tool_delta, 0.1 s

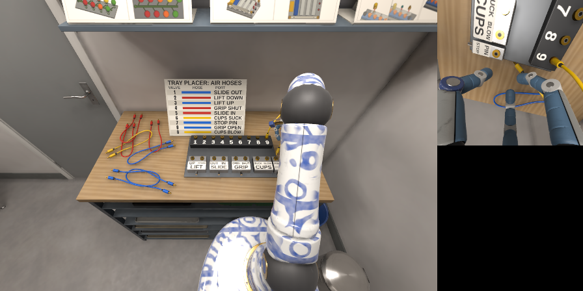R 300 607 540, -1 100 -5, 26 5 96, 39, tips 0 -41 147, 18 11 147, -18 11 147. Base. Head 0 50. Camera 732, 0 77 64, 100 0 0

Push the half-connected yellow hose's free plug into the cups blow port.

R500505505499500505499t500500500i500500500m500500500 B500500500
